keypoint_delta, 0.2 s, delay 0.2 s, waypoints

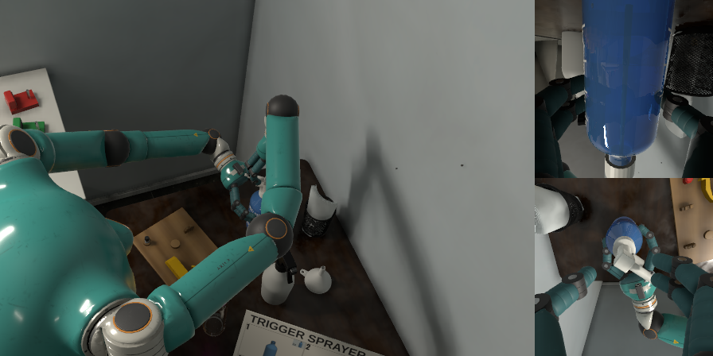R 162 1365 962, 0 100 0, -90 0 -43, 57, tips 0 -38 145, 12 37 146, -12 36 146. L 161 1530 962, 64 21 -74, 75 0 66, 65, tips 0 41 145, 12 -42 146, -12 -41 147. Base. Camera 2300, 9 82 57, 99 -11 0

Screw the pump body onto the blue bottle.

R500527500465501541536501459t500501500i500500500m500501500 L501500501487500489509500509t500466491i500527495m500529494 B500500500
